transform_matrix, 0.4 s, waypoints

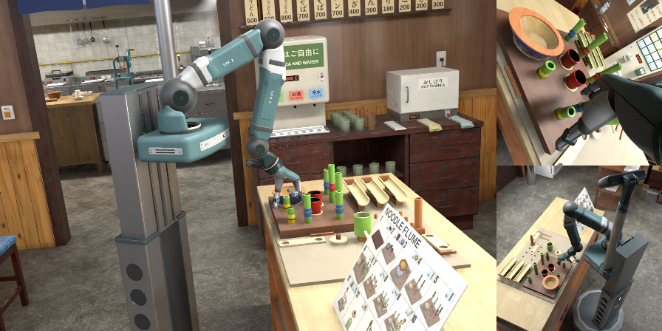R 324 215 116, 8 -14 -99, 64 77 -5, 71, tips 15 -13 123, 15 103 125, 6 43 74. Base. Camera 880 -1406 736, -38 88 -27, 92 37 -8
matrix: -0.765 0.638 0.082 0.324 0.626 0.768 -0.137 0.215 -0.150 -0.053 -0.987 0.116; gripper: 0.071; thumb: 0.015 -0.013 0.123; index: 0.015 0.103 0.125; middle: 0.006 0.043 0.074
base: 0.000 0.000 0.000

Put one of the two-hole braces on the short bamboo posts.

matrix: -0.737 0.671 0.076 0.339 0.659 0.739 -0.138 0.208 -0.149 -0.052 -0.988 0.159; gripper: 0.063; thumb: 0.015 -0.007 0.124; index: 0.015 0.101 0.125; middle: 0.006 0.043 0.075
